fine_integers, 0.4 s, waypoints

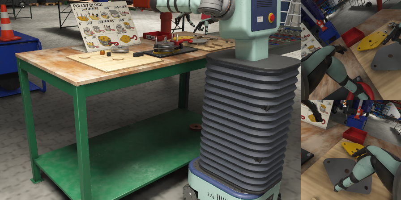R 501 -225 931, 0 50 -87, 100 -1 0, 60, tips 13 -10 103, 13 89 104, 5 36 62. L 502 -85 984, 0 -30 -96, -100 1 0, 81, tips 13 29 91, 18 -107 93, 4 -107 93. Base. Camera -845 1408 1248, 70 -62 -35, -66 -75 1
50139,-22472,93087,-19361,-19195,-5188,6046,1309,-1039,10326,1283,8913,10378,511,3621,6227,50211,-8509,98366,20501,-20668,3073,8060,1313,2887,9107,1785,-10686,9266,362,-10745,9336,0,0,0

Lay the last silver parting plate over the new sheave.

50014,-22412,93189,-19360,-19216,-5189,6002,1320,-1038,10328,1285,8934,10391,513,3622,6237,50124,-8406,98444,20500,-20667,3097,8060,1307,2883,9108,1757,-10650,9276,369,-10712,9369,2041,-6771,0
